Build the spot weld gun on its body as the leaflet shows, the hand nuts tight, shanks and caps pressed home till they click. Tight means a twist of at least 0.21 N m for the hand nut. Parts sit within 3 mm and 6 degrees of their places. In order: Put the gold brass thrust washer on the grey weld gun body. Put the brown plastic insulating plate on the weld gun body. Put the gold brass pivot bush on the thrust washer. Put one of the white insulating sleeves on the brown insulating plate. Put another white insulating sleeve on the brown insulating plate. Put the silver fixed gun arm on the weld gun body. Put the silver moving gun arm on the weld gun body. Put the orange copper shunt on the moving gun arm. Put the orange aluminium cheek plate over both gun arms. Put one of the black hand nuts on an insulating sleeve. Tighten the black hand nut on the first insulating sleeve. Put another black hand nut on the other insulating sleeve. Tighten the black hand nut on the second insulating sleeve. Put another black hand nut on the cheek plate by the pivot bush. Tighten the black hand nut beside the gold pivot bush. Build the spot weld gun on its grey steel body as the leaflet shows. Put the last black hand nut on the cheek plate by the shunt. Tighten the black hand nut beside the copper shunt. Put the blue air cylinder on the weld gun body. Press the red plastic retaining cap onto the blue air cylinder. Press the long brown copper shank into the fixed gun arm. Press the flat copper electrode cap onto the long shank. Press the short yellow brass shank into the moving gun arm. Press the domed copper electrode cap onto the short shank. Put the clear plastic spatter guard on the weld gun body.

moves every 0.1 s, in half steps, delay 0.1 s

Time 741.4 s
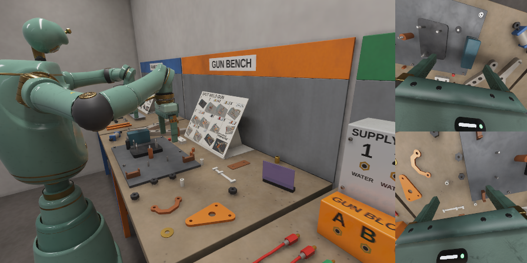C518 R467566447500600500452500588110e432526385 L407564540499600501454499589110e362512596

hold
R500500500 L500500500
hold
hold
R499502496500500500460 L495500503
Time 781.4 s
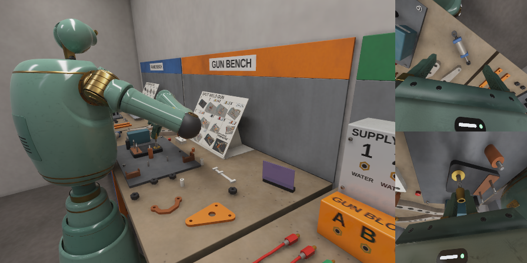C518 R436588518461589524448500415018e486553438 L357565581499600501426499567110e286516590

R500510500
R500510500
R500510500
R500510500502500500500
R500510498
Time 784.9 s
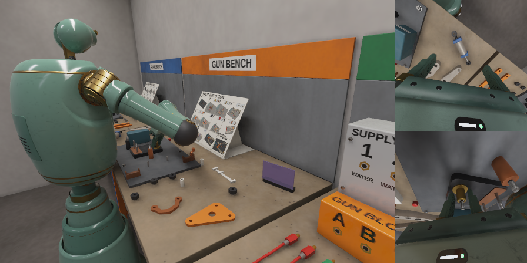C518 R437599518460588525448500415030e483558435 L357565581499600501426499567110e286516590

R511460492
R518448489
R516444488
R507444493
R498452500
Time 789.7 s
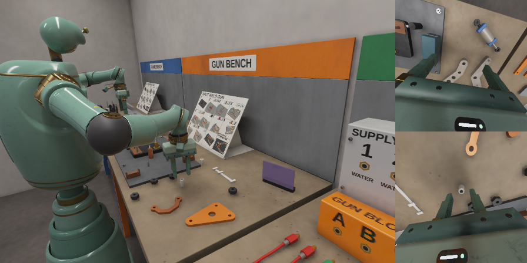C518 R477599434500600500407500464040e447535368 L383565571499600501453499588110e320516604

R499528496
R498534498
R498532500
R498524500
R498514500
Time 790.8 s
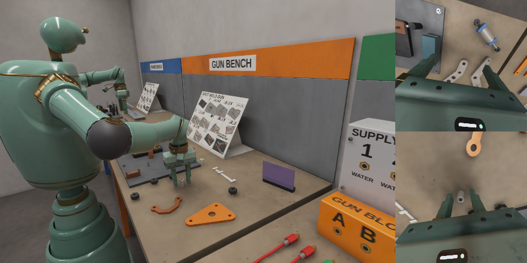C518 R477608434501600500407501463014e446538369 L383565571499600501453499588110e320516604

hold
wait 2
R493476507
R483454520500496500500
R463450545498488500500
R445456566498480500500
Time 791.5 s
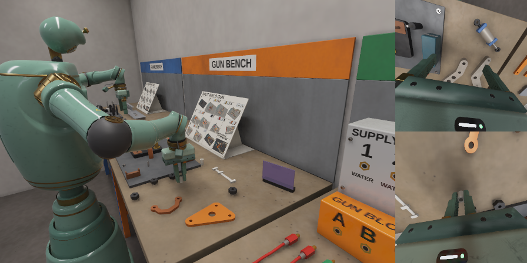C518 R474602437501600500408501461014e448537370 L383564571499600501453499588110e320516604

R437462579500470500500
R436468583500464502500
R436470585500462502500
R436472585500462500500
R434474583500462500500
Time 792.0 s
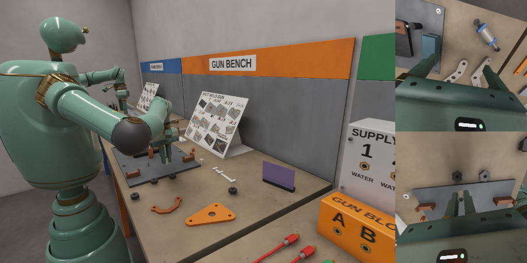C518 R457593458501600500424501435014e458543388 L384565571499600501453499588110e320516604

R435476581500462502500
R437476581500462502500
R437474581502464500500e522504607
R435474581502464500500e515502610
R433476581502462500500e509496613
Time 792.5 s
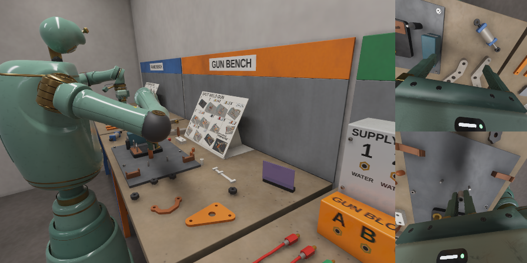C518 R439586480501600500450500413014e465543416 L384565571499600501453498588110e320516604

R434476583500462500500e500490615
R434476583500462502500e490490614
R435478581502462502500e481492608
R433480579502464500500e474494603
R435486579502470500500e464498600
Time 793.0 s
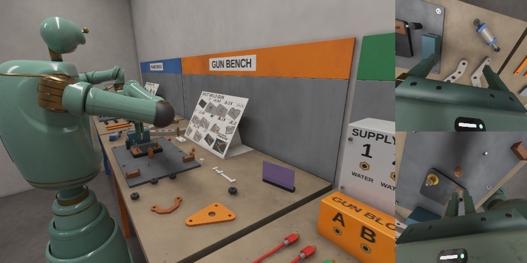C518 R423581500501600499481500402014e463541441 L383565571499600501453499588110e320516604

R440496576502478500500e458504587
R455512556502488500500e463518557
R475526532
R488534512
R495532503
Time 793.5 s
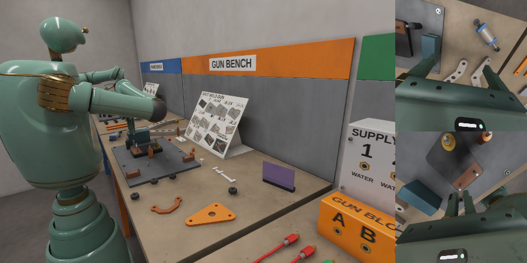C518 R409583517501600500498500400014e453545461 L383565571499600501453499588110e320516604

R498520500
hold
hold
R500500498
hold
hold
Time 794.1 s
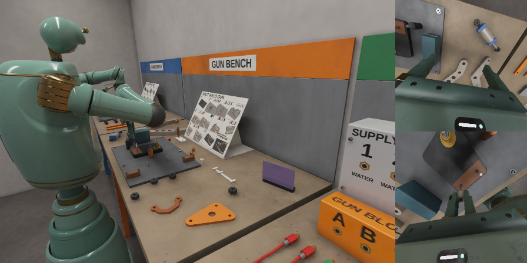C518 R409586517501600500498500400014e452547460 L383565571499600501453499588110e320516604

hold
R500500500
R502502500
R502504500
R502506500
R502508500
R500510500
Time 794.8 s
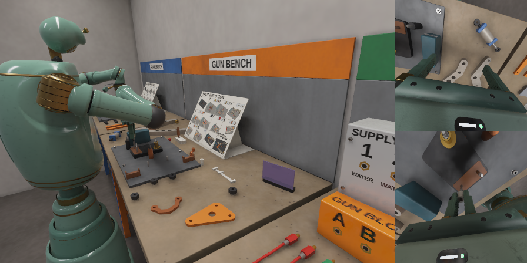C518 R409588517501600500498500400014e452548460 L383565571499600501453499588110e320516604

R498510500
R500512500
R500516500
R500500500
hold
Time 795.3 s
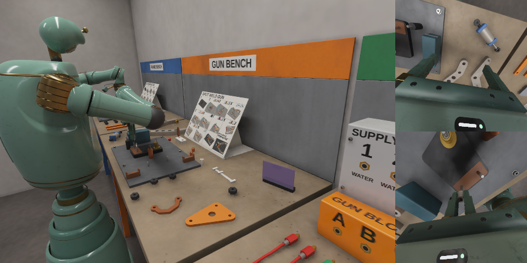C518 R409588517501600500498500400014e452548459 L383565571499600501453499588110e320516604

hold
hold
hold
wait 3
R498500498
hold
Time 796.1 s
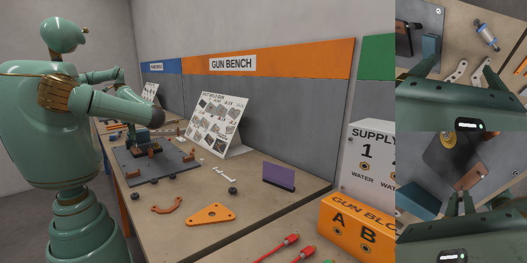C518 R409588517501600500498500400014e452548459 L383565571499600501453499588110e320516604

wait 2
R500498500
R500496500
hold
R496498497
hold
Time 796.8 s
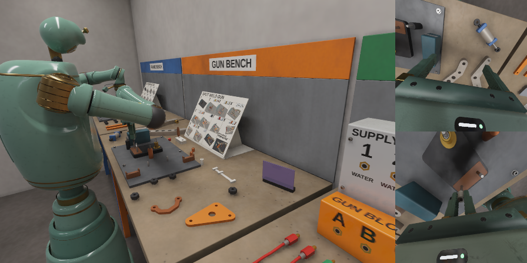C518 R409588517501600500498500400014e452548460 L383565571499600501453499588110e320516604

R498500498500500502500
R498502498
R498506500
R500510500
R500512500
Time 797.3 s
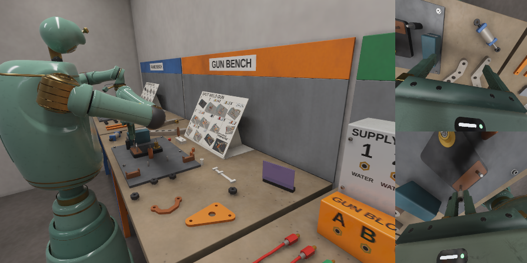C518 R409589517500600500498500400014e451549459 L383565571499600501453499588110e320516604

R500510500
R500508500
R500510498
R500510498
R500510500
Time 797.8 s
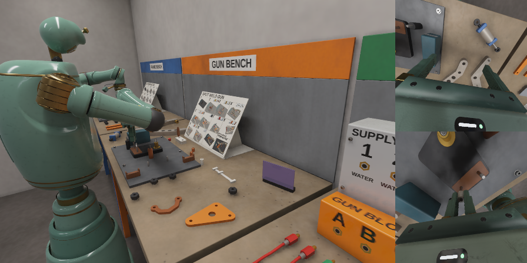C518 R409592517500600500498500400014e451552458 L383565571499600501453499588110e320516604

R500510500
R500510500
R500510498
R498510498
R498510498
